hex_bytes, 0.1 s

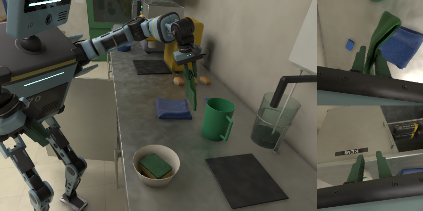R -309 437 488, 44 88 16, -33 0 94, 26. L 176 362 870, 33 94 4, -93 33 -14, 20. Camera 568, 4 52 85, 100 -8 0

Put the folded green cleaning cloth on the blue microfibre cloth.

800800800800800800C2A7867EB81B7F1806801FF4
